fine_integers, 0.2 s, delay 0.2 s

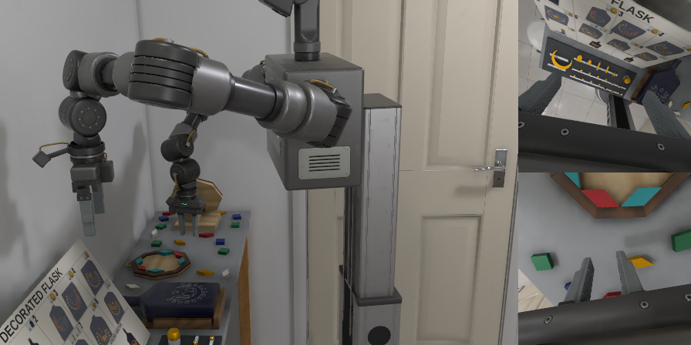R 372 -396 68, 1 0 -100, 94 -35 1, 32. L 531 291 395, 0 0 -100, 0 -100 0, 110. Base. Camera 309 1408 814, -9 -95 -29, -99 10 -3
37212,-39624,6798,25730,17929,46,3163,53130,29144,39499,31412,-2,-8,11000,0,0,0

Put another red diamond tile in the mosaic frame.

35415,-42783,6665,28115,14075,15,3163,53144,29137,39502,31408,-7,-6,11000,0,-1,-4
